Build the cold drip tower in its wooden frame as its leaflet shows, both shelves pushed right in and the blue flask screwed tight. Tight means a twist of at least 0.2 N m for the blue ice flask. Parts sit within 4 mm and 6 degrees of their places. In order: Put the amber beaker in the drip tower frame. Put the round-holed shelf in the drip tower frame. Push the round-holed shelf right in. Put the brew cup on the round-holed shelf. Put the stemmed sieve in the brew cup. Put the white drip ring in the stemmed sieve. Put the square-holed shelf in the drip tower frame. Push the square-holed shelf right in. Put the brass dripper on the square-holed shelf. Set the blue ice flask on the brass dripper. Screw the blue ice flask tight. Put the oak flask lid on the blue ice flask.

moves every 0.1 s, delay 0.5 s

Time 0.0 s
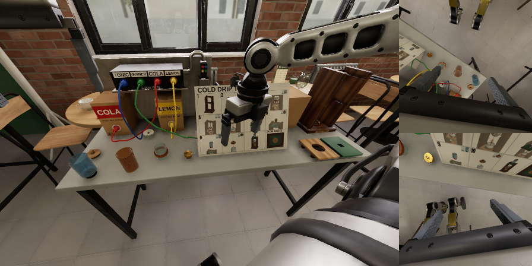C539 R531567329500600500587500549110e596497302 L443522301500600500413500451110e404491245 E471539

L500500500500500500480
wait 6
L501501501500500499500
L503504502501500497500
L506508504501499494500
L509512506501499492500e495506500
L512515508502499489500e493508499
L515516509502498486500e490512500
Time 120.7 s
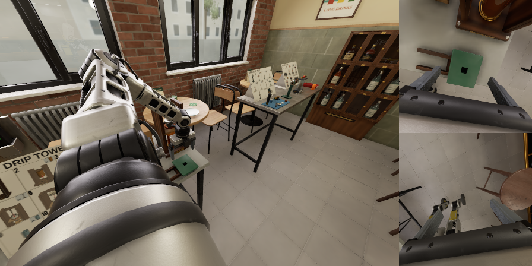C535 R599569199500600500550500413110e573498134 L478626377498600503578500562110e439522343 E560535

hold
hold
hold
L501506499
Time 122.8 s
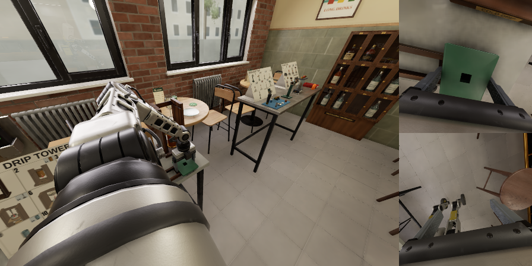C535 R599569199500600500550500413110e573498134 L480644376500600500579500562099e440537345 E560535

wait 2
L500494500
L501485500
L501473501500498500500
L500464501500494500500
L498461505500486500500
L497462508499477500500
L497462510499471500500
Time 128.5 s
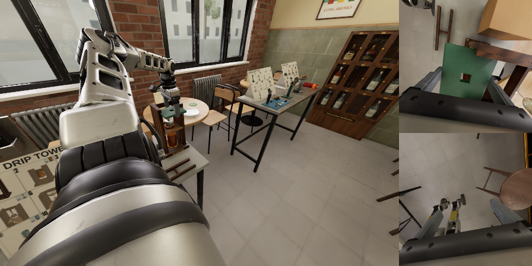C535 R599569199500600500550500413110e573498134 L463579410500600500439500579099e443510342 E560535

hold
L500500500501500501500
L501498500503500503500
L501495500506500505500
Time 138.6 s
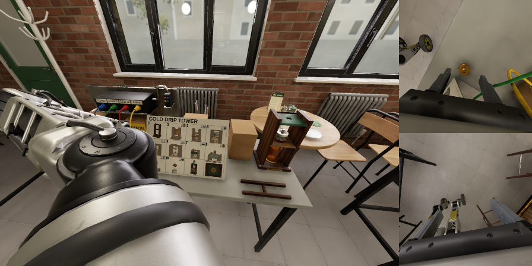C535 R599569199500600500550500413110e573498134 L415633371500600500475500597065e409533315 E560535

L500507500
L500504500
hold
hold
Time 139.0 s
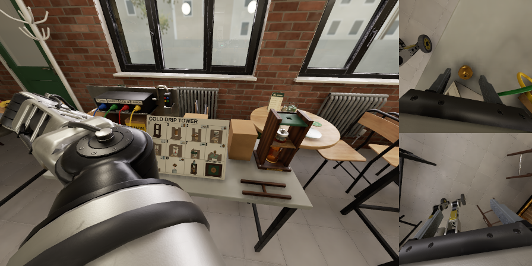C535 R599569199500600500550500413110e573498134 L416640370500600500475500597065e411536318 E560535

L500500500500500500460
L500500500500500500460
L500500500500500500460
L500500500500500500467
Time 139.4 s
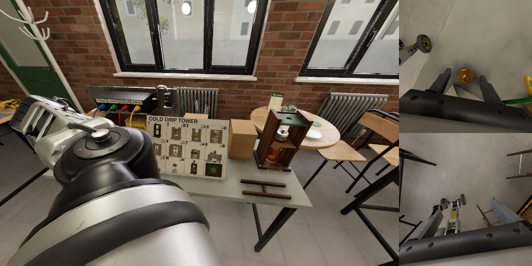C535 R599569199500600500550500413110e573498134 L416643370500600500475500597065e411538319 E560535

hold
hold
L500495498
L499489495
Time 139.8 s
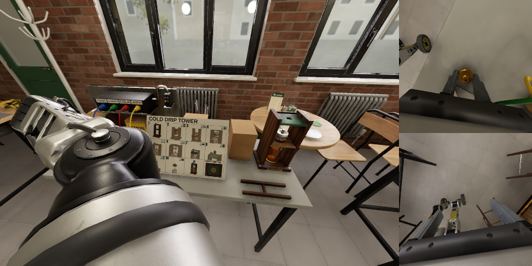C535 R599569199500600500550500413110e573498134 L417643370500600500475500597033e411538319 E560535

L499479491
L500469490e489483480
L499460491e489479477
L499454495
L499449497
L498445499
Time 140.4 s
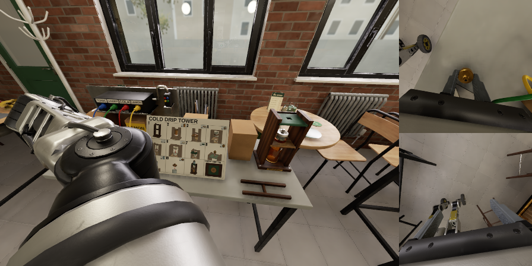C535 R599568199500600500550500413110e573498133 L416640369500600500476500597033e410534316 E560535

L499443500
L501443500
L501443500
L500443499
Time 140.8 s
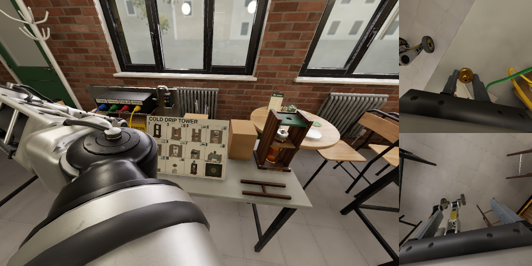C535 R599569199500600500550500413110e573498134 L416621366499600500475500597033e406524306 E560535

L501443499
L502445499
L501452500
L501461501
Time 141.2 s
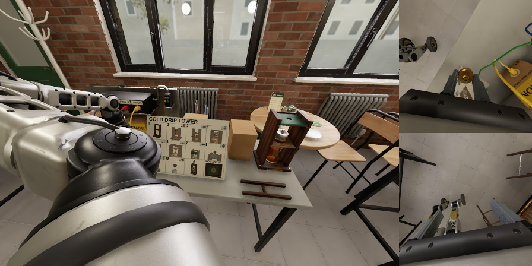C535 R599569199500600500550500413110e573498134 L416599365499600500475499597033e405515300 E560535

L500474501
L500484500
hold
L500498500
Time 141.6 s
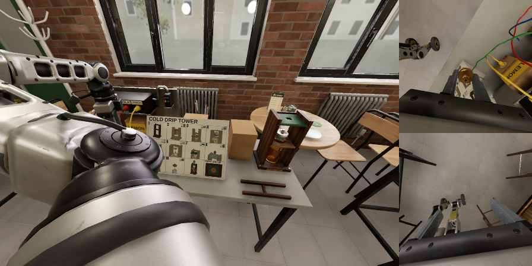C535 R599569199500600500550500413110e573498134 L416574365499600500475500597033e407507295 E560535

hold
hold
B503500500
B511500500
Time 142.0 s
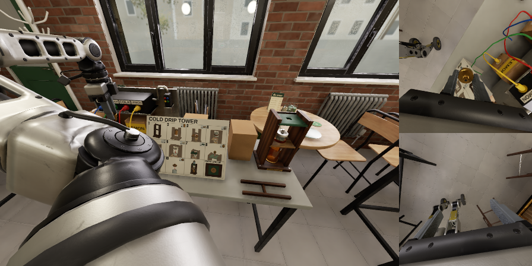C535 R599569199500600500550500413110e573498134 L416561365500600500475500597033e408503293 E560535

B523500500
B535500500
B545500500
B553500500
B559500500
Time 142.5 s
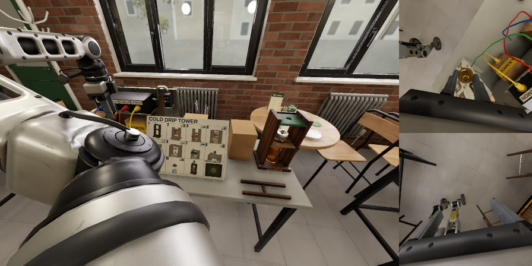C535 R599569199500600500550500413110e574498134 L416561365500600500475500597033e410503294 E560535

B562500500
B564500501
B563500501
B559500500
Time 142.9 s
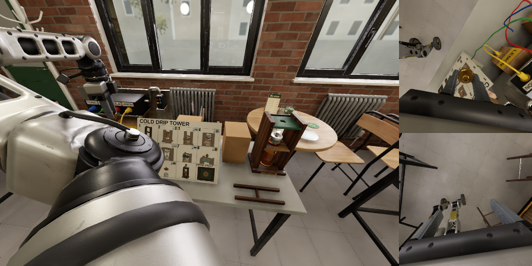C535 R599569199500600500550500413110e573498134 L416561365500600500475500597033e408503294 E560535

B553500500
B546500500
B537500500
B526500500
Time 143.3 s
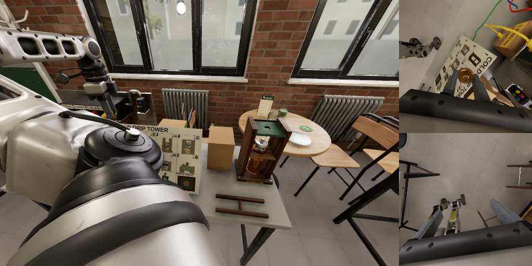C535 R599569199500600500550500413110e573498134 L416561365500600500475500597033e408503294 E560535

B514500500
B504500497
B499500488
B499500474
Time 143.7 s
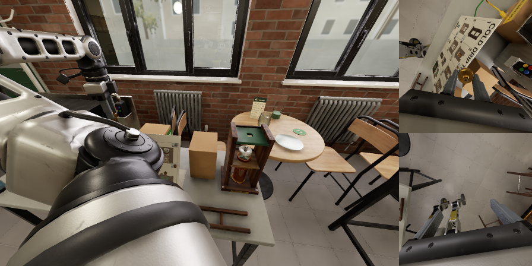C535 R599569199500600500550500413110e573498133 L416561365499600500475500597033e408503293 E560535

L502499500 B500500460
R501501499 B501500448
L501500500 B501500438
L500500500 B501500432
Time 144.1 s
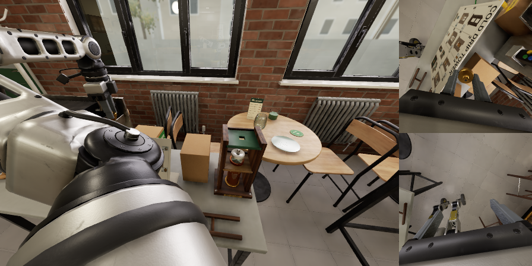C535 R599569199500600500550500413110e573498133 L416561365499600500475500597033e408503293 E560535

B500500429
B500500429
L500499500 B500500432
B500500438
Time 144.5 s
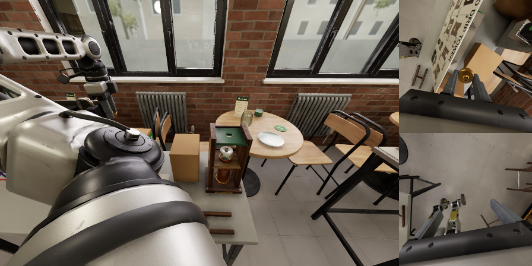C535 R599569199500600500550500413110e570499131 L417561365500600500475500597033e410503296 E560535

B500500448
B500500459
L499500499 B500500472
B500500487
